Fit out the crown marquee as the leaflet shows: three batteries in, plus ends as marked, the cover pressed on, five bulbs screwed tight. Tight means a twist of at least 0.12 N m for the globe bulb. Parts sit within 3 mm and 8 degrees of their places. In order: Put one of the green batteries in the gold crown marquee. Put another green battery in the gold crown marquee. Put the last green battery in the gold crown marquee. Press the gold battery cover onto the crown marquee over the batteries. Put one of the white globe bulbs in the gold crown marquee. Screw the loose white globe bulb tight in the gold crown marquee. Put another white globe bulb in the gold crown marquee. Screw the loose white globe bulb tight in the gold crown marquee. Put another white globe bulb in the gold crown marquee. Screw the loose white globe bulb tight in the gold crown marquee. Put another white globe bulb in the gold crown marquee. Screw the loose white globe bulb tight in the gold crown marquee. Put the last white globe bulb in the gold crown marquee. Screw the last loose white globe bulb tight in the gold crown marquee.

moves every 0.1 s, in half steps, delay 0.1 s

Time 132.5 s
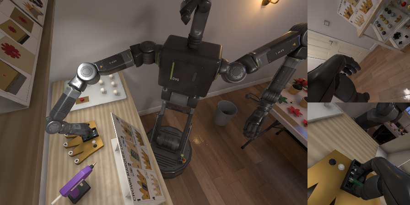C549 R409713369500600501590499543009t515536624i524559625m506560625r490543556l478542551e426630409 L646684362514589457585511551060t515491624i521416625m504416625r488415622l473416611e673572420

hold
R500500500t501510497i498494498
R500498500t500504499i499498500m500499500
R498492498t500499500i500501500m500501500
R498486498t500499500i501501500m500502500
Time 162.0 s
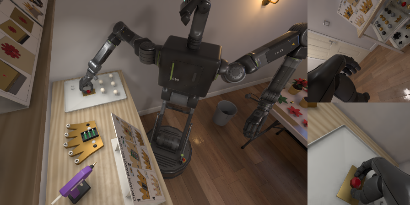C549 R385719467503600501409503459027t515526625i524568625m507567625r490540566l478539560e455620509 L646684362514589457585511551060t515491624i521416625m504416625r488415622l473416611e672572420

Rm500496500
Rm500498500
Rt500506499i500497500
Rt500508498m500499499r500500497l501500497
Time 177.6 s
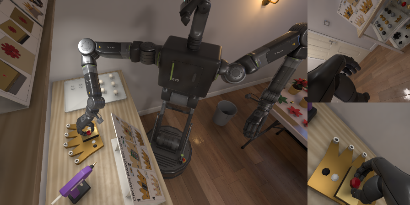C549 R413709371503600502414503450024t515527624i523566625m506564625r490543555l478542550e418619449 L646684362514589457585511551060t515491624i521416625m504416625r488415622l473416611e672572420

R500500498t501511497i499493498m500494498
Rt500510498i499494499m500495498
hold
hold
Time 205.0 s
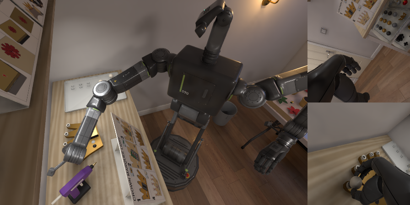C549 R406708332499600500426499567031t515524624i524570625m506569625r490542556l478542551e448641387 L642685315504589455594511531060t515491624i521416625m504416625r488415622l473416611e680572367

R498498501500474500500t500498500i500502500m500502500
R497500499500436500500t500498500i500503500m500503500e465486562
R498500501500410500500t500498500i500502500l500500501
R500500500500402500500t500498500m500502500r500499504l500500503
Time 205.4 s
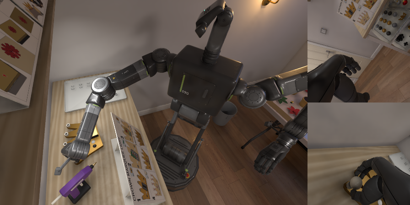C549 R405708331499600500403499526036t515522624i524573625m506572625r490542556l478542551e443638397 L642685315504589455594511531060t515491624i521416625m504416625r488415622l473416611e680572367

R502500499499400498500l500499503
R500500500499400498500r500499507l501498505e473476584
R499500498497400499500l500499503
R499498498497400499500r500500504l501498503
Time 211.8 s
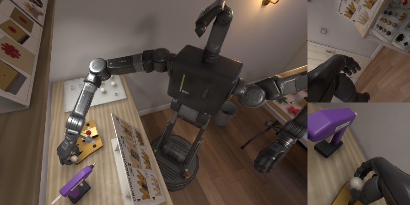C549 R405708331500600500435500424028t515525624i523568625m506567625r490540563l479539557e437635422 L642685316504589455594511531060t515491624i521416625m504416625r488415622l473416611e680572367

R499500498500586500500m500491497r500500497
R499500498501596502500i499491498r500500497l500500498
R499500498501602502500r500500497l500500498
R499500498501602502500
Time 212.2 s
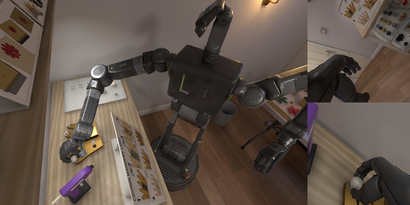C549 R405708331499600499401499489027t515525624i524567625m506567625r490540559l479539554e439640413 L642685316504589455594511531060t515491624i521416625m504416625r488415622l473416611e680572367

R499500498502600499500r500501497l500501498e529516411
R500500500502600499500
R500500500502600499500e542506400
R500500500502584499500r499501499l500501499
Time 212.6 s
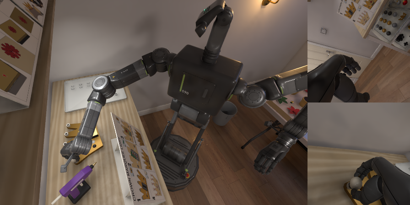C549 R405709332499600499413500550027t515525624i524567625m506567625r490541557l479540552e446643394 L642685316504589455594511531060t515491624i521416625m504416625r488415622l473416611e680572367

R500500500502548499500
hold
R501500502500502500500r500502499l500501499
hold
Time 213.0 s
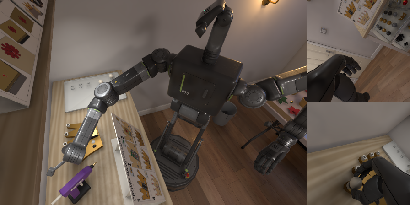C549 R405709332499600500426499567027t515525624i524567626m506567625r490542556l478542551e449643387 L642685315504589455594511531060t515491624i521416625m504416625r488415622l473416611e680572367

hold
R500500500t501515497i499492498m500493498
R500498500t500506499i499497499m500497499
R499498498t500499500i500501500m500501500
R499500498500492500500t500499500i500501500
R499498498500460500500t500498500i500501500m500502500
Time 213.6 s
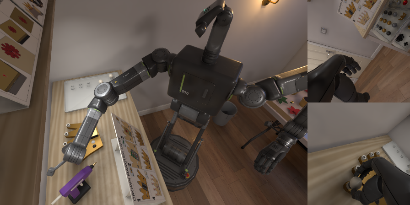C549 R405708331499600500425499566031t515524624i524569626m506568626r490543556l478542551e449643388 L642685316504589455594511531060t515491624i521416625m504416625r488415622l473416611e680572367

R497498499500424500500t500498500i500502500m500502500e459488574
R498500501500404500500t500496500i500503500m500503500
R499502503500400500500t500498500
R501502502499400498500i500503500m500503500r500499502l500499501
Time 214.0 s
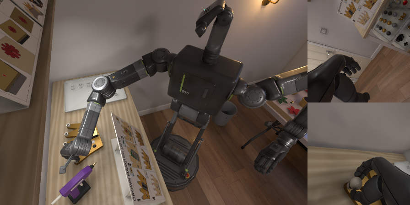C549 R405708331499600500402499519036t515521624i524572626m506571626r490543556l478542551e441641405 L642685316504589455594511531060t515491624i521416625m504416625r488415622l473416611e680572367

R499500498499400498500r500497504l501498505e475476584
R499500498499400498500i500501500r500499505l500499503
R499498498498402501500r500499506l501499505
R499498498498414501500r500499505l500500503e490474544
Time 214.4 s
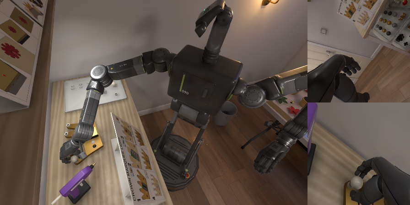C549 R405709331500600500414500449038t515520624i524574626m506573626r490541560l478540554e438637420 L642685316504589455594511531060t515491624i521416625m504416625r488415622l473416611e680572367

R499500498499424498500r500499504l500500503
R497498497497436499500l500500502
R495496498497462499500r500500502
Rr500500501
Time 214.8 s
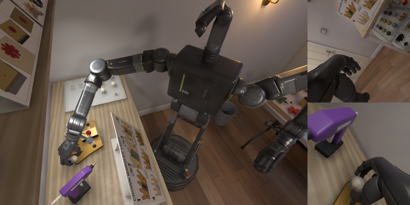C549 R406709331500600499451499413038t515520624i524574626m506573626r490540566l478540558e437633423 L642685316504589455594511531060t515491624i521416625m504416625r488415622l473416611e680572367

R497498497500498500500
R499500498l501499501
R499500498
Ri500498500m500499500
Rt500505500i500494500m500494500
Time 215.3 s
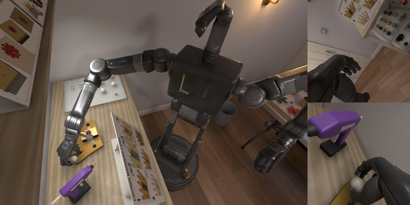C549 R405708331500600499452499412038t515520624i524573626m506573626r490540566l479539559e437633423 L642685316504589455594511531060t515491624i521416625m504416625r488415622l473416611e680572367

Ri500494500
R497500499500502500500i500494500m500494500
R497500497t500499500i500494499m500499499
Rt500503499i499497499m500497499
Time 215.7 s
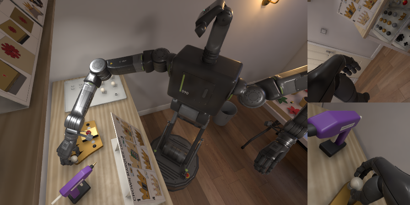C549 R405708331500600499452499413030t515523624i524567626m506568626r490540566l479539559e437633423 L642685316504589455594511531060t515491624i521416625m504416625r488415622l473416611e680572367

Rt501511498i499496499m500495498r500500498l500500498
R500500500500520500500t501517496i499494498m500493498r500500497
R500500500500548500500t501513497i499495498m500495498r500500497l501500497e506526500
R497500499500570500500t501513497i499494498m500494498r500500497
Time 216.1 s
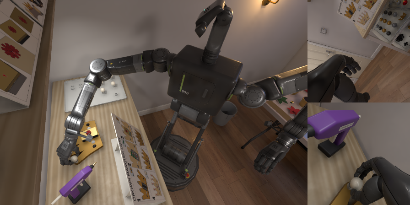C549 R405709331500600499443499418028t515525624i524567625m506568625r490540564l479539558e437635423 L642685316504589455594511531060t515491624i521416625m504416625r488415622l473416611e680572367

R497500499500584500500m500493498r500500497l501501498
R497500499500594500500t501514497i499492499m500492498r500500497l500500498
R499500498500600500500t501516496i499491498r500500497l500500498
R500500500500602500500t502517496m500491497l500500498
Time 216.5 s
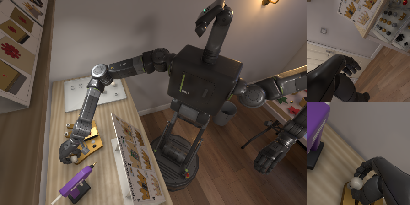C549 R405709331500600499403499474027t515525624i524566625m506567625r490540560l479539554e440641414 L642685316504589455594511531060t515491624i521416625m504416625r488415622l473416611e680572367

R500500500502602499500r500501497l500501498
R500500500502600499500i498492498l500501498e534514405
R500500500502600499500e540502398
R502500499502594499500m499492497r500501499l500501499
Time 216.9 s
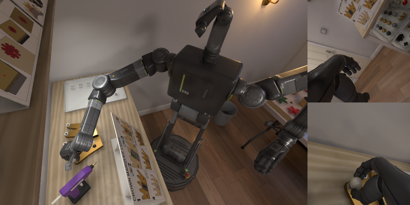C549 R405709331499600499411500546027t515525624i524566625m507567625r490541557l479541552e446645395 L642685316504589455594511531060t515491624i521416625m504416625r488415622l473416611e680572367

R503500501502560499500
hold
Rr499501499l500501499
hold
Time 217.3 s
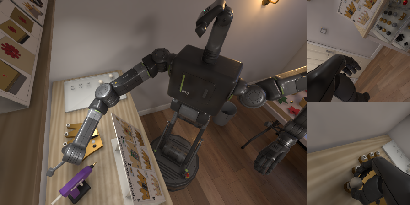C549 R405709331499600500427499568027t516525624i524567626m506567625r490542557l478542551e450645387 L642685315504589455594511531060t515491624i521416625m504416625r488415622l473416611e680572367

R500500500500498500500
Rt500509498i499495499m500496499
Rt499500500i500499500m500499500r501500500l500499500
Rt500499500i500501500m500501500
Rt500499500i500502500m500502500
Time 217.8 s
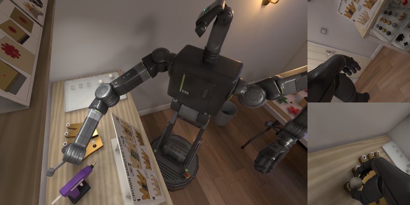C549 R405709331499600500426499567030t516523624i524568626m506569626r491542556l478541551e450645387 L642685316504589455594511531060t515491624i521416625m504416625r488415622l473416611e680572367

R497502499500476500500t500498500i500502500m500502500
R496500499500440500500t500497500i500503500m500503500e464492564
R496500501500412500500t500497500i500503500m500504500
R499500503499402498500i500504500r500498502l501499503
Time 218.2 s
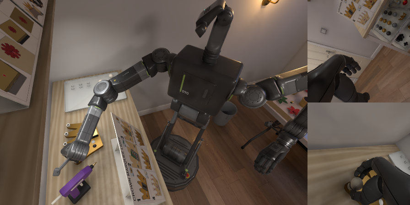C549 R405709331499600500407499536036t516521624i524571626m506572626r491542556l478541551e445643397 L642685315504589455594511531060t515491624i521416625m504416625r488415622l473416611e680572367

R500500500499400498500r499498506
R497500499500398500500t499500500l501499506
R499498498498398501500i499500499e476472579
R499500498497398499500r500500502l500500503
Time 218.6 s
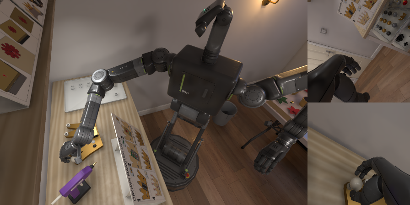C549 R405709331499600500406499466039t515520624i524574626m506574626r490540562l479540556e439640415 L642685316504589455594511531060t515491624i521416625m504416625r488415622l473416611e680572367

R499498498497406499500r500500502l500500502
R497498499497420499500r500500502e491480529
R497498499499428498500r500500502
R497496497498448501500r500500502l500500501
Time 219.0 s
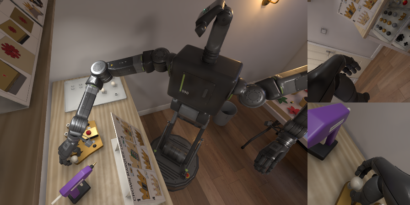C549 R405709331500600500447500415039t515520624i523573625m506574626r490540565l478540558e437635423 L642684316504589455594511531060t515491624i521416625m504416625r488415622l473416611e680572367

R497498497498476501500
R497498497l500499501
hold
R499498498500500500500
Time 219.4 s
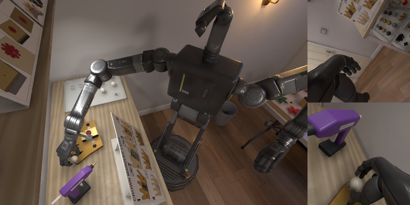C549 R405709330500600499452499412039t515520624i523573625m506574626r490540566l478539560e437635423 L642685316504589455594511531060t515491624i521416625m504416625r488415622l473416611e681572367

Rt500503500i500498500m500496499
Rt500505500i500496500m500494499
R500500500t500505500
Rt500499500i500496500m500496500
Ri500497501m500496501
